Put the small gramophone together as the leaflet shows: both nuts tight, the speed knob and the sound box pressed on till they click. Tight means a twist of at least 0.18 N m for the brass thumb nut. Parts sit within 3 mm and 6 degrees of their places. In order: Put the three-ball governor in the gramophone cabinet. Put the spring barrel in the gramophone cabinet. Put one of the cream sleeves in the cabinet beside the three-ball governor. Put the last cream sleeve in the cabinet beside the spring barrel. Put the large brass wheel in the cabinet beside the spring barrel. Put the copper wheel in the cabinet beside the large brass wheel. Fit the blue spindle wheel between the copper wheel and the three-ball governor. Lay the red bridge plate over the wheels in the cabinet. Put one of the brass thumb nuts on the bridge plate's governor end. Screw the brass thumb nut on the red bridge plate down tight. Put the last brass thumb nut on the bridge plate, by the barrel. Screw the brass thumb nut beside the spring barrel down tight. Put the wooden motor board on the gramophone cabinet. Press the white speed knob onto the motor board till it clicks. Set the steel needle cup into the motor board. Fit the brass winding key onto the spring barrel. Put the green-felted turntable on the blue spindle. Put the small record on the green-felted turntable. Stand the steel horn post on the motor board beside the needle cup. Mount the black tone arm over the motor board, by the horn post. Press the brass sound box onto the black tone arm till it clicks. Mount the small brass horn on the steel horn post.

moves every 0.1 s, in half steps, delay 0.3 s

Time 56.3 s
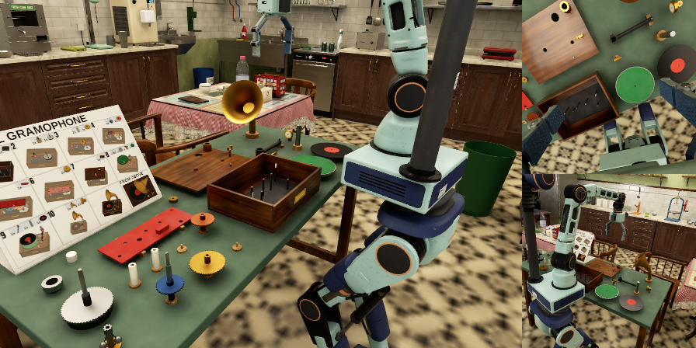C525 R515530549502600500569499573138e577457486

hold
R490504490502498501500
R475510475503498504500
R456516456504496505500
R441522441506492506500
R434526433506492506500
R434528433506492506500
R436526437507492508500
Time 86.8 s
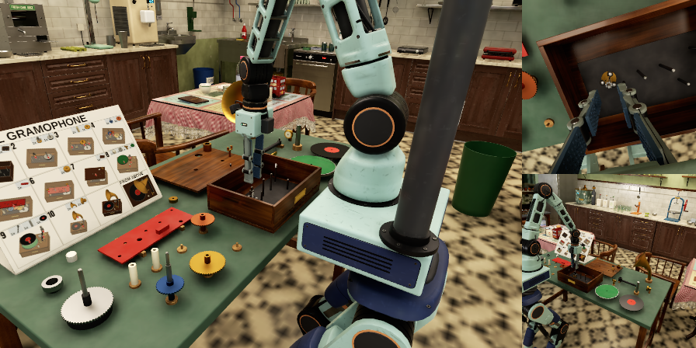C525 R502598473501600500553499585030e531460427

R446494423
R442500421
R443500420
R445498421e485502474
R442498421
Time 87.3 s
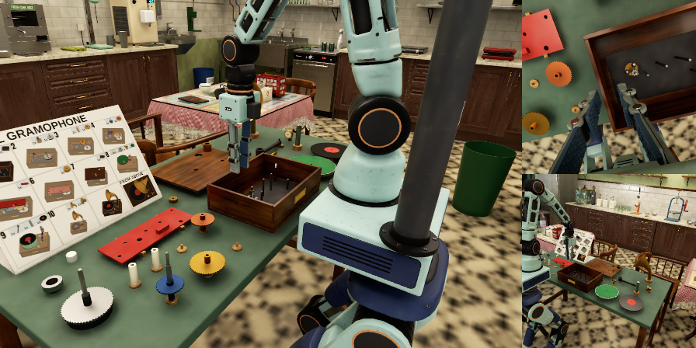C525 R492588460502600500553499585030e538457419

R439498422
R440498425
R441498423
R441498423
R440498425
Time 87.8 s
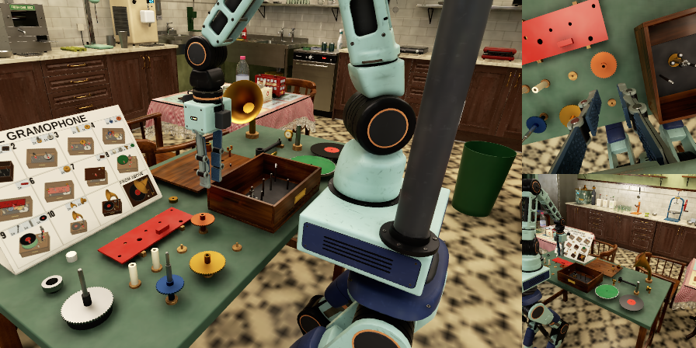C525 R476588438502600501553498585030e533458412

R439500424
R441502423
R442502421
R442500421
R442500421
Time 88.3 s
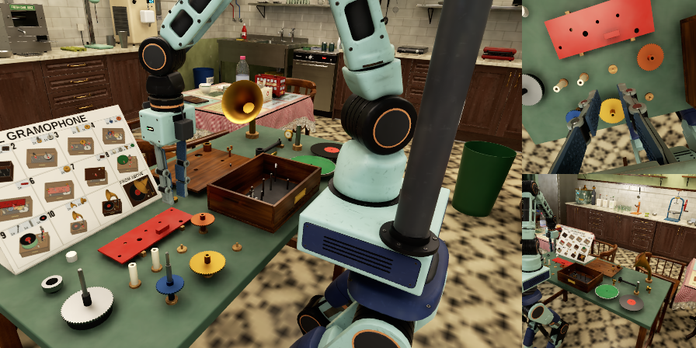C525 R459587417502600500553498585030e525461405

R442500421
R443500420
R443500420e465532459
R443502424
R446508431
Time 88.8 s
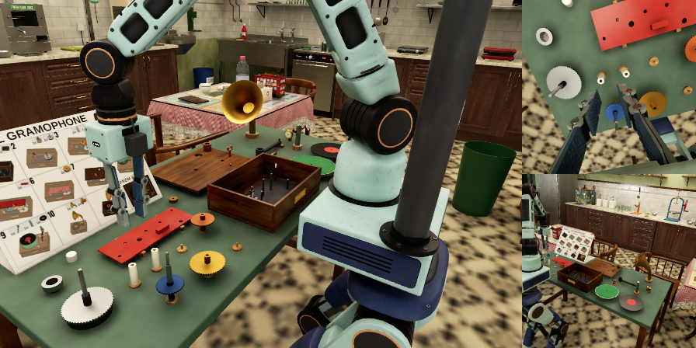C525 R443588395502600500553499585030e514467396

R459530449
R474556468
R486578484
R496586495
R499570502
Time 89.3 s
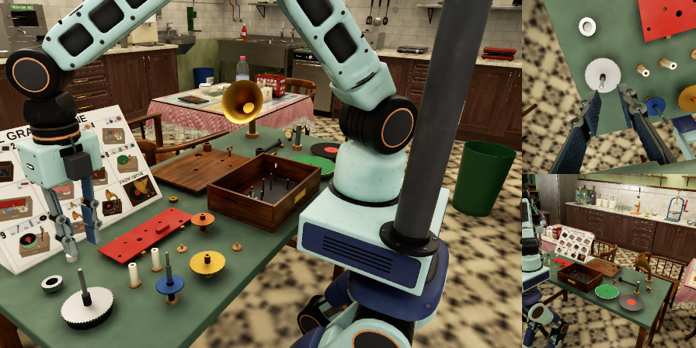C525 R429590376502600500553498585030e504478386

R499544502
R500518500
hold
hold
R504500502500500500492
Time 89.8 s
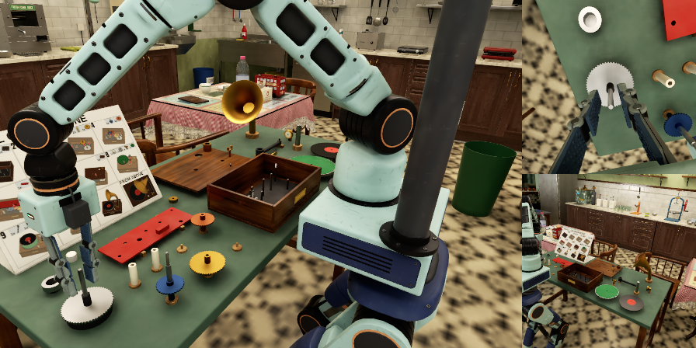C525 R427609374502600500553499585030e496487384

R505500503500500500482
hold
hold
hold
R500500500500500500488
